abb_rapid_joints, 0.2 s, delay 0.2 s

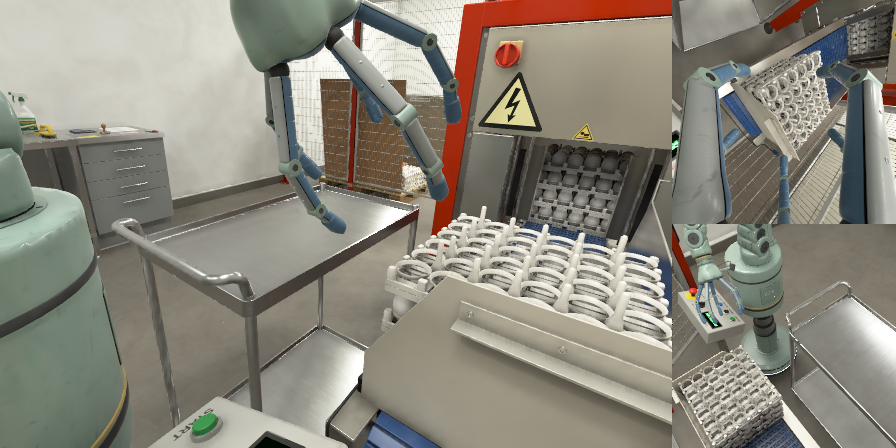R joints 76 0 0 33 57 14 -39, 319 -330 382, 63 -16 -76, 10 -96 28, 152, tips 0 -84 192, 77 -25 192, 48 66 192, -48 66 192, -77 -25 192. Torso joints 230. Camera 7 -509 450, 75 56 -36, 61 -79 3
MoveAbsJ [76.1,0.0,0.3,33.0,57.1,14.1,-39.5], vmax, fine, tool0;
g_MoveTo 151.8;
Set_thumb [0.0,-83.8,191.8];
Set_index [77.4,-25.1,191.8];
Set_middle [47.8,65.8,191.8];
Set_ring [-47.8,65.8,191.8];
Set_little [-77.4,-25.1,191.8];
Set_torso [230.0];

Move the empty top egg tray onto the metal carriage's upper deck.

MoveAbsJ [73.0,2.0,-4.4,30.2,61.3,15.3,-25.5], vmax, fine, tool0;
g_MoveTo 121.9;
Set_thumb [0.0,-71.9,191.8];
Set_index [60.6,-20.0,191.8];
Set_middle [37.3,50.6,191.8];
Set_ring [-37.3,50.6,191.8];
Set_little [-60.6,-20.0,191.8];
